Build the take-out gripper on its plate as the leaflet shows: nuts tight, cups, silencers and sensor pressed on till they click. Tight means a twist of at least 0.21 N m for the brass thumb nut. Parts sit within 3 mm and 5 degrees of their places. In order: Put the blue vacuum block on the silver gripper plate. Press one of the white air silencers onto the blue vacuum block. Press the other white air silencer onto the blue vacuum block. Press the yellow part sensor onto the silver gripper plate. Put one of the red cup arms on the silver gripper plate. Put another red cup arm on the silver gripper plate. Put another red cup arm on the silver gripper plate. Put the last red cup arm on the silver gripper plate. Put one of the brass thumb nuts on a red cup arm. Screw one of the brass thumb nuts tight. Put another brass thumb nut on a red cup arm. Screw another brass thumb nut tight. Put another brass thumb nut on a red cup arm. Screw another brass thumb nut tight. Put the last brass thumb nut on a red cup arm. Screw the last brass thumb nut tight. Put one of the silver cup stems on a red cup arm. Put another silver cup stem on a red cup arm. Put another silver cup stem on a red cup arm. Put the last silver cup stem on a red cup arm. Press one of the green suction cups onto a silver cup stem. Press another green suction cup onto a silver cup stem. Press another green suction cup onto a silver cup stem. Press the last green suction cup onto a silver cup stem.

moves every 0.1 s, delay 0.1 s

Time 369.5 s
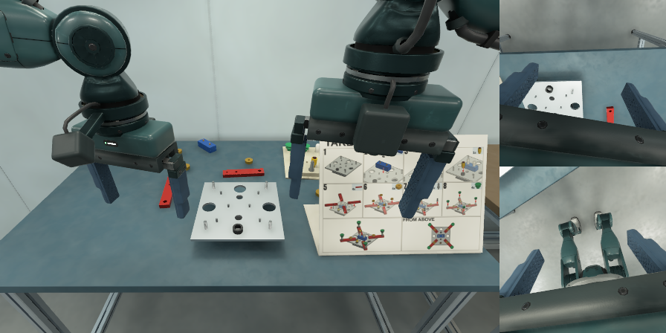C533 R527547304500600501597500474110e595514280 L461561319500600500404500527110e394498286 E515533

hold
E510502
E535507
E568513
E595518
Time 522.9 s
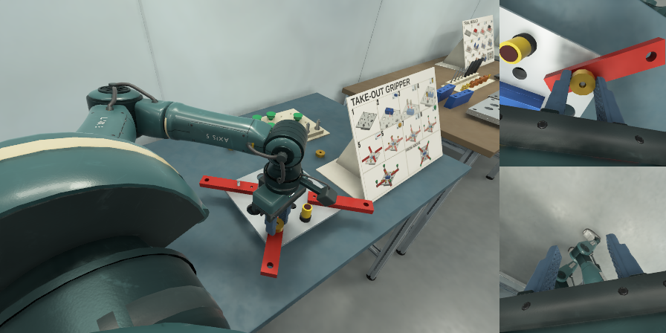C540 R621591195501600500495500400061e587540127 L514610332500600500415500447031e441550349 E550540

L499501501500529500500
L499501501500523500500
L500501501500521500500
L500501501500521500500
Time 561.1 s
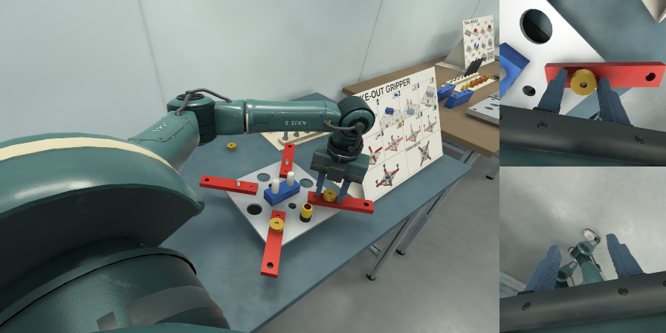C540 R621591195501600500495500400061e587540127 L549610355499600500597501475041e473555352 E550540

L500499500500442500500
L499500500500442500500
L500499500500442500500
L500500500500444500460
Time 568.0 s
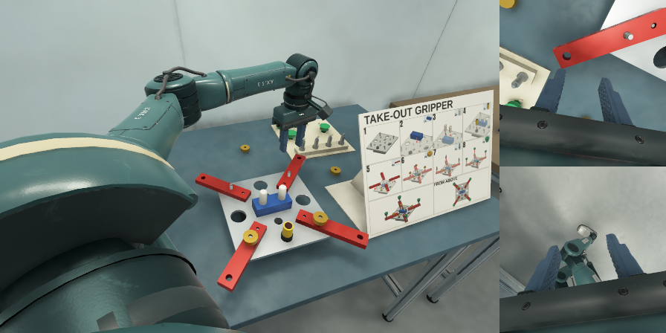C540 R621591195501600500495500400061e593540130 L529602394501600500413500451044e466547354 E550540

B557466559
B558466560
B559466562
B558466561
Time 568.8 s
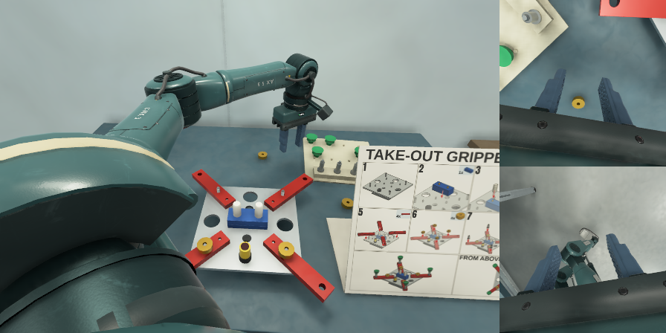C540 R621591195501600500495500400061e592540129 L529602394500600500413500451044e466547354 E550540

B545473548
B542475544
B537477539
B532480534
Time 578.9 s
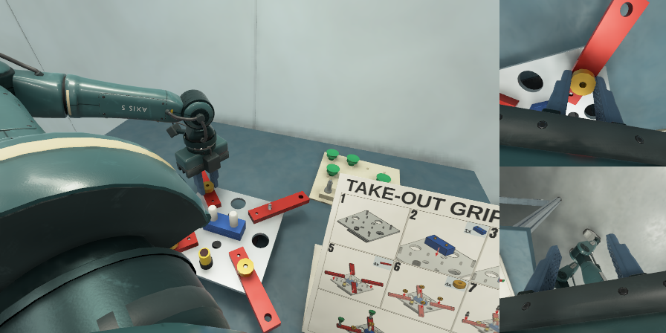C540 R621591195501600500495500400061e587540127 L473609361499600500587501549029e409531329 E550540

L500500501500554499500e499502499
L500500500500554500500
L500500500500555500500
L500500501500555499500
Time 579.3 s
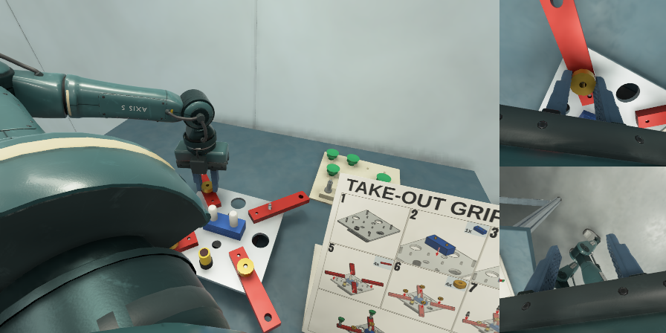C540 R621591195501600500495500400061e587540127 L474609360500600500595500470029e409531328 E550540

L500500501500555499500
L500501500500554500500
L501501500500554499500e500501500
L501501500500554499500
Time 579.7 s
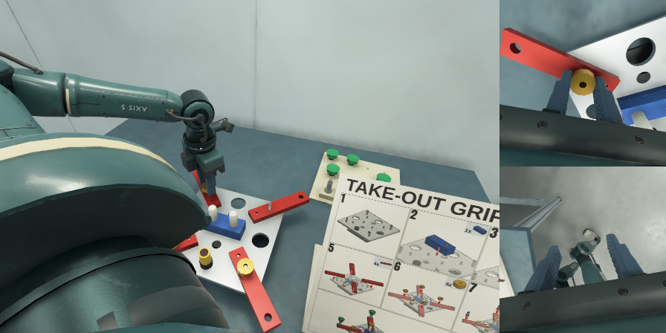C540 R621591195501600500495500400061e587540127 L474609360500600500542500409029e409531328 E550540

L501501500500555500500
L501500500500555500500
L501500500500555499500e499502499
L501501499500554499500
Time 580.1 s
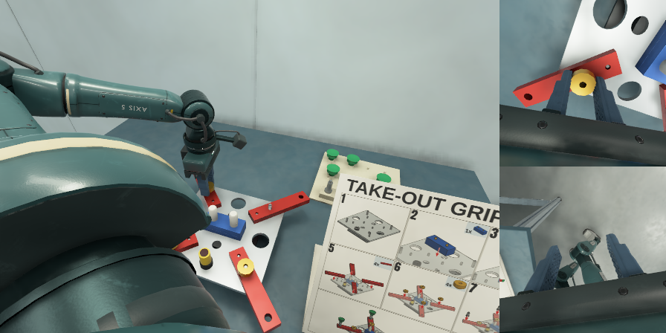C540 R621591195501600500495500400061e587540127 L474609360500600500470500404029e409531328 E550540

L501500499500553500500
L501500499500554500500
L501500499500555500500
L501500499499554500500
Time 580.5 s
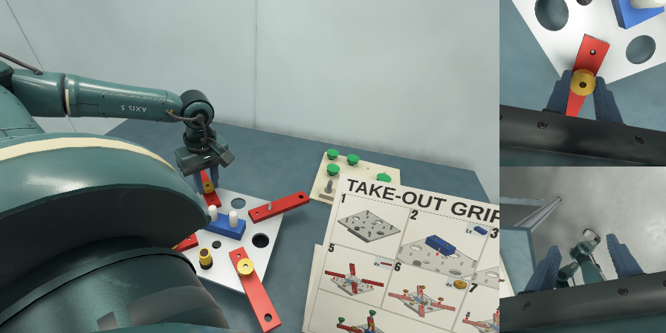C540 R621591195501600500495500400061e587540127 L473609360500600500406500467029e409531328 E550540

L501500499499554500500
L500500499500554500500e500503500
L500500499500554500500
L500500500500551500500
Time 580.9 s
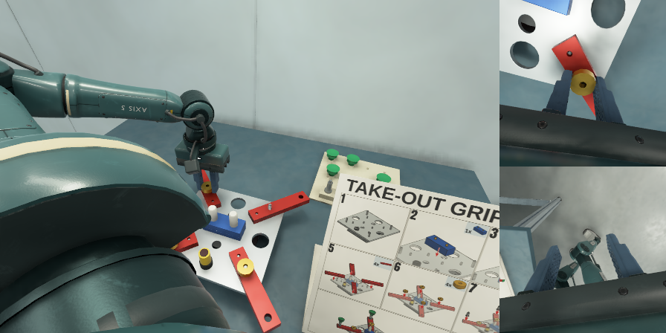C540 R621591195501600500495500400061e587540127 L473609360500600500412500547029e409531328 E550540

L500500500500532500500
hold
hold
hold
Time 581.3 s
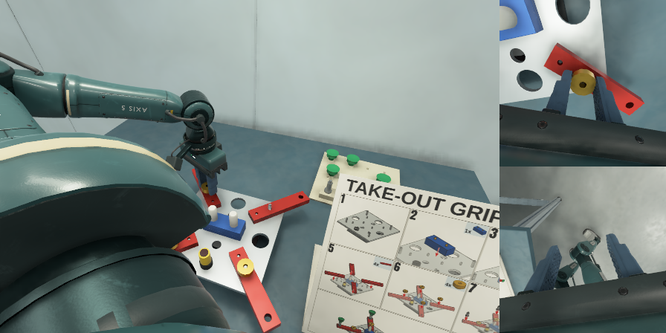C540 R621591195501600500495500400061e587540127 L473609360500600500428500569029e409531328 E550540

L500500500500500500514
L500500500500500500512
hold
hold
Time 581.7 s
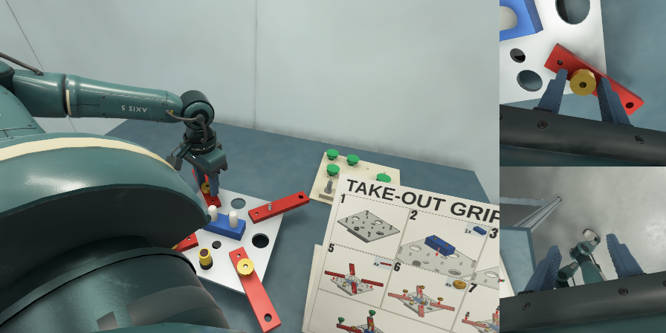C540 R621591195501600500495500400061e587540127 L473609360500600500428500569041e409531328 E550540

L500500500500488500500
L500500500500465500500
L500500500499450500500
L500500500499446500500
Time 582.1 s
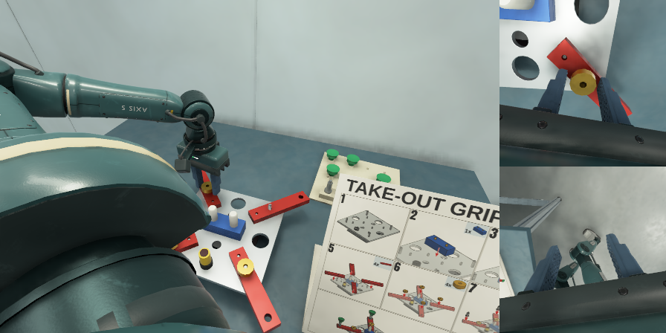C540 R621591195501600500495500400061e587540127 L473609360501600499405501531041e409531329 E550540

L500500500500445500500e500503500
L500500500500446500500
L500500499500446500500
L500501500500445500500
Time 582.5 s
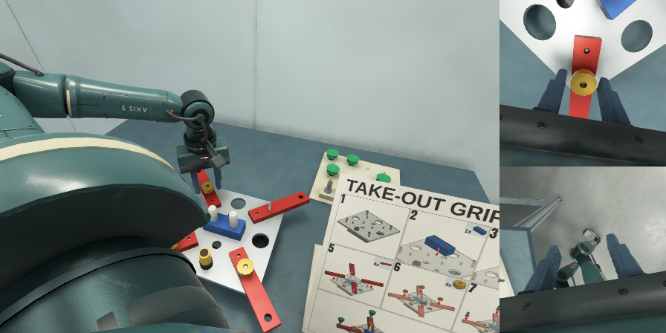C540 R621591195501600500495500400061e587540127 L473609360501600500413500451041e409531328 E550540

L500500500500445500500
L500500500500445500500
L500500500500445500500e500503500
L500500500500445500500
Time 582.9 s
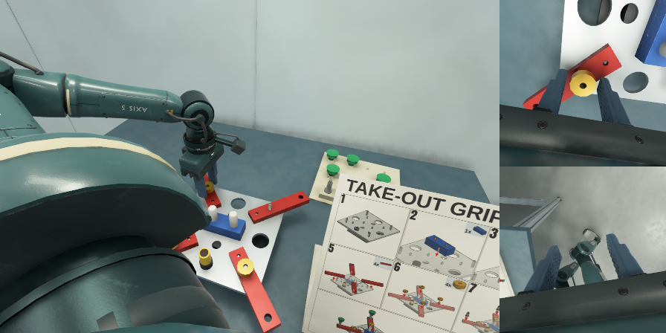C540 R621591195501600500495500400061e587540127 L474610360500600500479500402041e409531328 E550540

L500500500500446500500
L500500500500445500500
L501500500500445500500
L500500500500446500500
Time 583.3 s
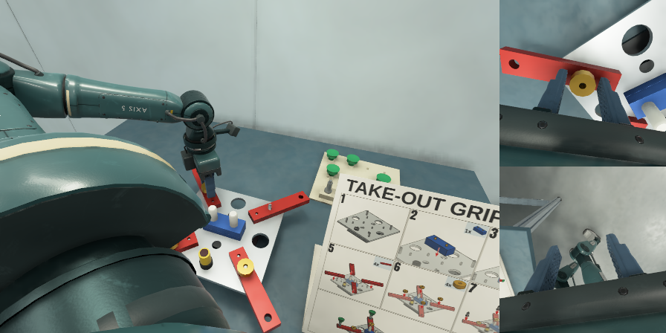C540 R621591195501600500495500400061e587540127 L474609360500600500559500419041e409531328 E550540

L500500500500446500500
L500500500499446500500e501503501
L500500500499445500500
L500499500500445500500
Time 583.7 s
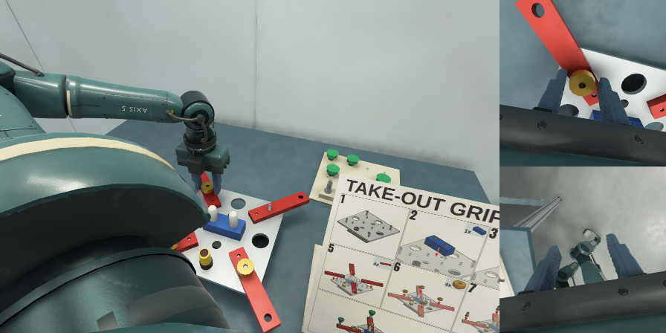C540 R621591195501600500495500400061e587540127 L474610361500600500599500489041e409532328 E550540

L500500500500445501500
L500500500500445501500
L500500500500446500500e499502499
L500500499500446500500
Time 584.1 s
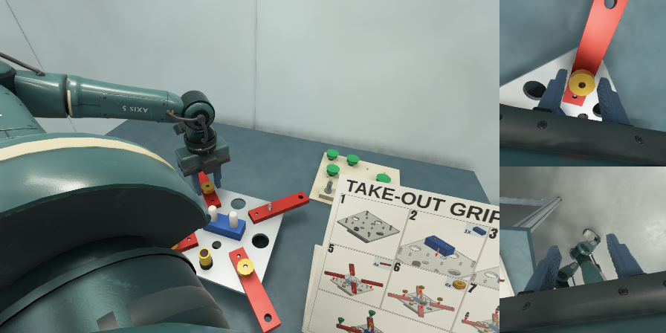C540 R621591195501600500495500400061e587540127 L473609361500600500575500567041e409531328 E550540

L500500499500445500500
L500500500500445500500
L500499501500458500460
L500499501500480500500
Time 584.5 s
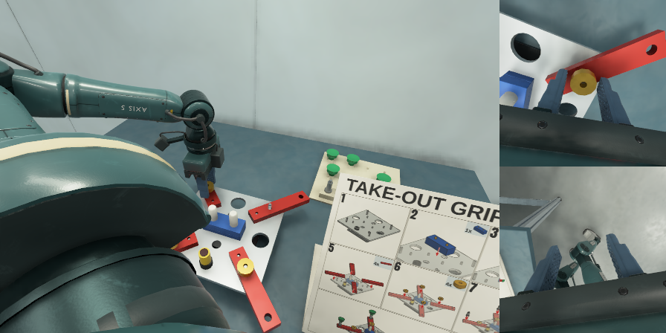C540 R621591195501600500495500400061e587540127 L473609360500600500508500600040e409531328 E550540

L500500500
hold
hold
hold
L500501500500513500500
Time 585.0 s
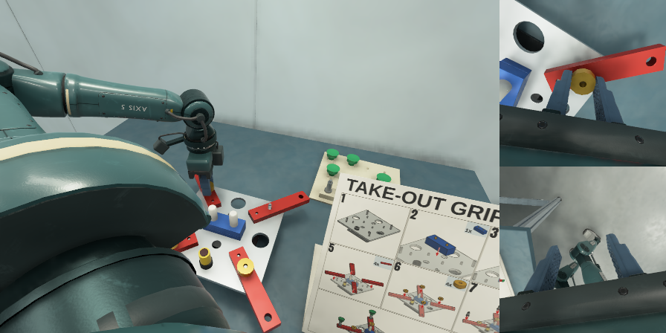C540 R621591195501600500495500400061e587540127 L473609361500600500503500600029e409531328 E550540

L500501500500535500500
L500501500500550500500e498503499
L500501500500554500500
L500501500500555500500
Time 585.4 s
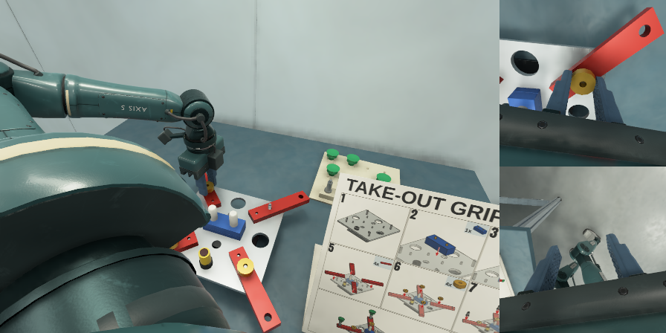C540 R621591195501600500495500400061e587540127 L473609361500600500564500577029e409532328 E550540

L500501500500555500500
L500501500500554500500
L500501500500554500500
L500501500500555500500
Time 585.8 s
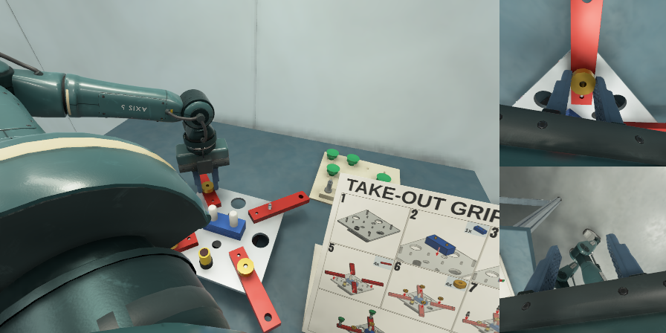C540 R621591195501600500495500400061e587540127 L474609360500600500600500504029e409531328 E550540

L501501501500555500500
L501501501500555500500e499502500
L501501500500555499500
L501501500500555499500
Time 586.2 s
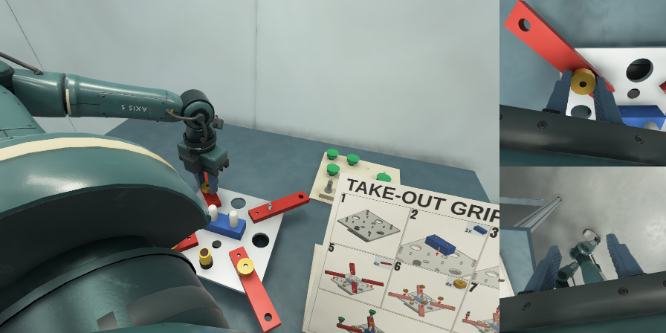C540 R621591195501600500495500400061e587540127 L474609360500600500570500428029e409531328 E550540

L501501501500555500500
L501501501500555499500
L501501500500554499500e500503500
L501501500500554500500
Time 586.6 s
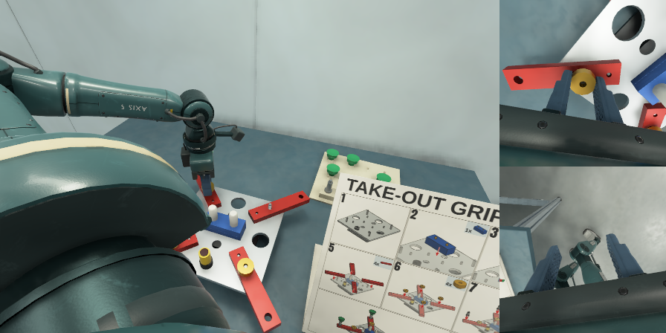C540 R621591195501600500495500400061e587540127 L473609360500600500493500400029e409531328 E550540

L501501500500555499500
L501501500500555499500
L501501500500555500500
L501501500500554500500
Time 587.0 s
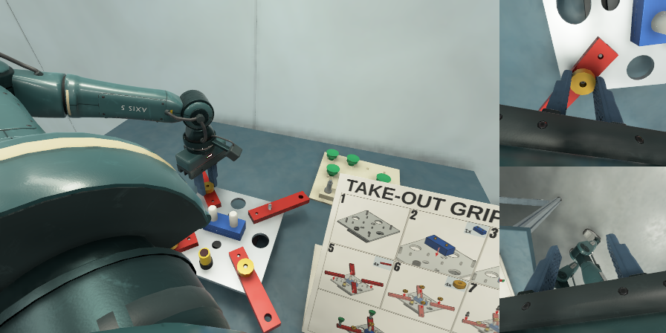C540 R621591195501600500495500400061e587540127 L473609360500600500421500438029e409531328 E550540

L501501500500555500500
L501501499500555500500e498503499
L500501499499555500500
L500501499499555500500
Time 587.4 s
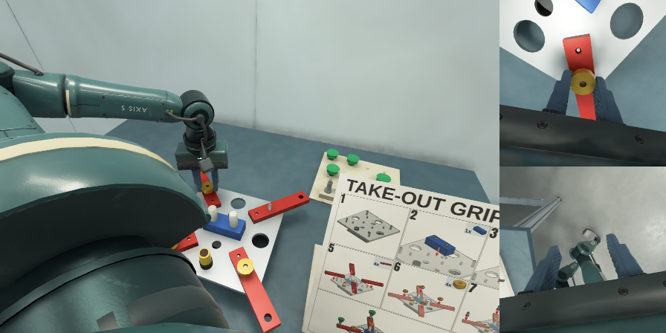C540 R621591195501600500495500400061e587540127 L473609360500600500401500517029e409532328 E550540

L500501499500555500500
L500501499500542500500
L500501499499521500500
hold
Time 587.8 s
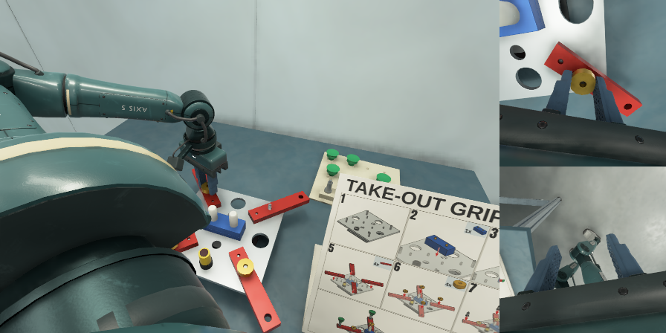C540 R621591195501600500495500400061e587540127 L473609360500600500428500570029e409531329 E550540

hold
L499500499500500500515
L499500499500500500512
L500500500
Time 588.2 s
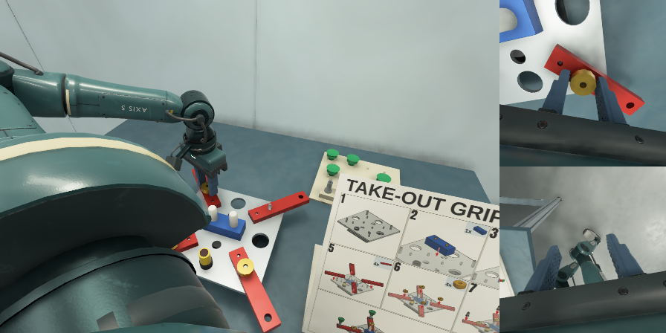C540 R621591195501600500495500400061e587540127 L473609360500600500429500570041e409531328 E550540

hold
L500500501500496500500
L500500501500476500500
L500500500500456500500
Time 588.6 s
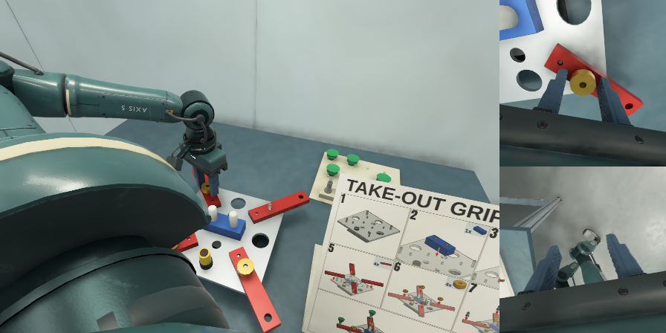C540 R621591195501600500495500400061e587540127 L473609360500600500419500558041e409531328 E550540

L500500500500447500500
L500500500500445500500e498504499
L500500500500445500500
L500500501500445500500
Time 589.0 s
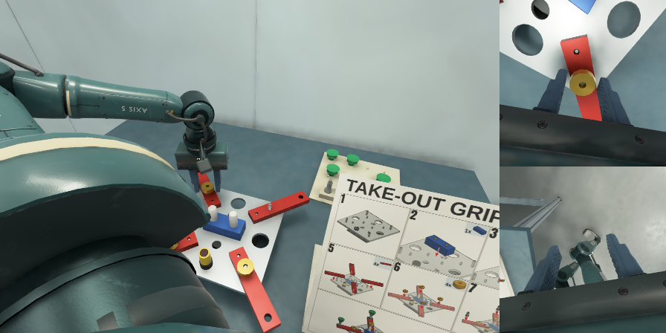C540 R621591195501600500495500400061e587540127 L473609360500600500402500480041e409532328 E550540

L500500500500445500500
L501499500500446500500
L500499500500446500500
L500500500500445500500
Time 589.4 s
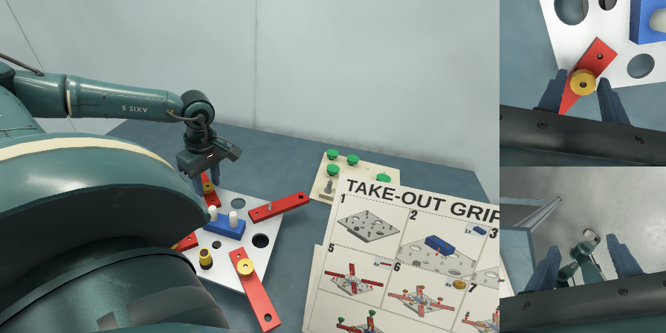C540 R621591195501600500495500400061e587540127 L473609360500600500450500413041e409531329 E550540

L501500500500446500500
L501500500500445500500
L500500500500445500500e500502500
L500500499500445500500
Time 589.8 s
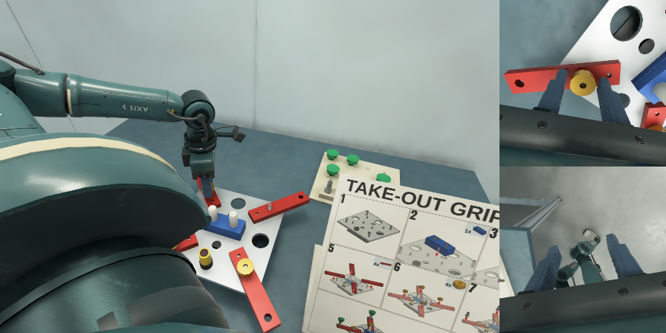C540 R621591195501600500495500400061e587540127 L474609360500600500531500405041e409531329 E550540

L500500499500445500500
L500500500500446500500
L500500500500446500500
L500500500500445500500e500503500
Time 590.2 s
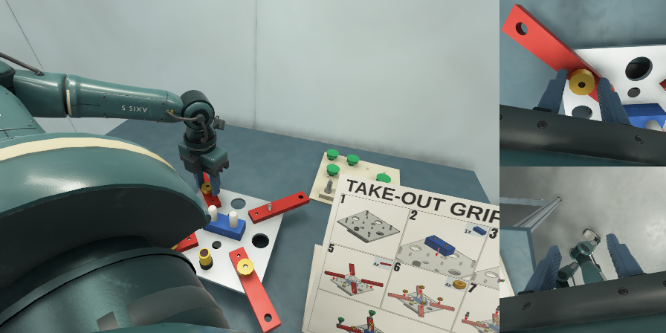C540 R621591195501600500495500400061e587540127 L474609360500600500586500450041e409531328 E550540

L500500500500445500500
L500500500500445500500
L499501500500446501500
L500500501500445501500
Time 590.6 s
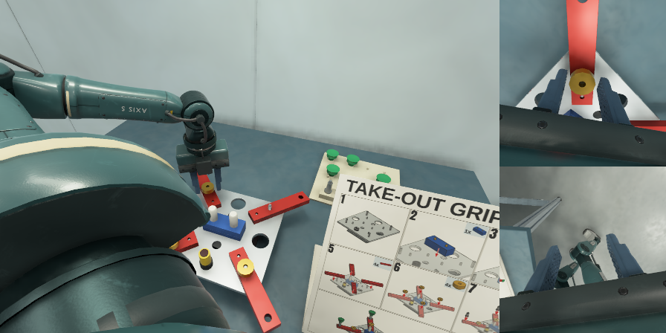C540 R621591195501600500495500400061e587540127 L473610361500600500591500541041e409532328 E550540

L500500501500446500500
L500500500500446500500e500502500
L500500499500445500500
L500500499500449500460
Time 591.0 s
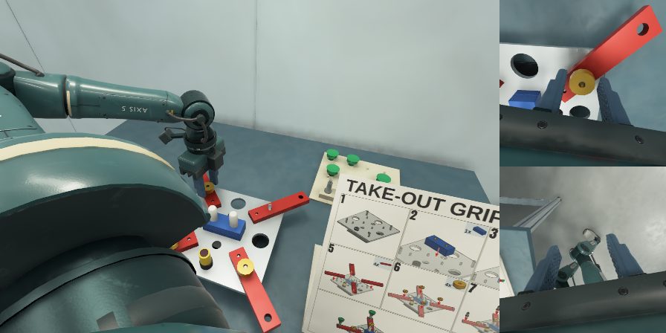C540 R621591195501600500495500400061e587540127 L473609361500600500531500595041e409532328 E550540

L500500500500469500500
L500500500500489500500
hold
L500500500
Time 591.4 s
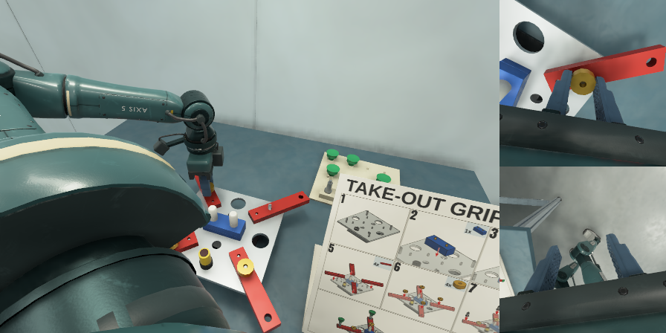C540 R621591195501600500495500400061e587540127 L473609360500600500503500600029e409531328 E550540

hold
L500500500500504500500
L500500500500524500500
L500500500500544500500
L500500500500552500500e500502500
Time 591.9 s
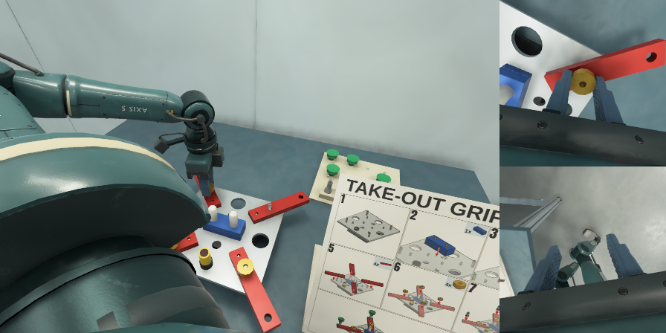C540 R621591195501600500495500400061e587540127 L473609361500600500528500596029e409531328 E550540

L500500500500554500500
L500500500500555500500
L500499500500554500500
L500499500500554500500
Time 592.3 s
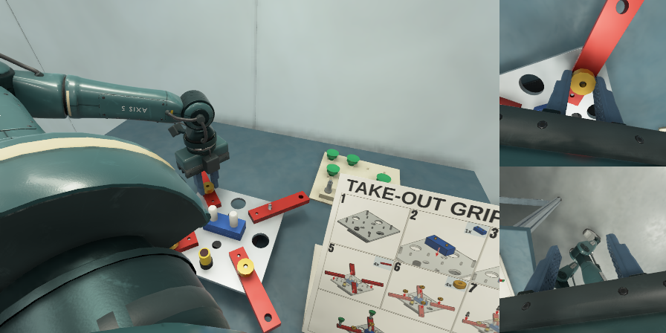C540 R621591195501600500495500400061e587540127 L473609361500600500590500544029e409531328 E550540

L500499500500555500500
L500500500500555500500e498503499
L500500501500554500500
L500500501500555500500
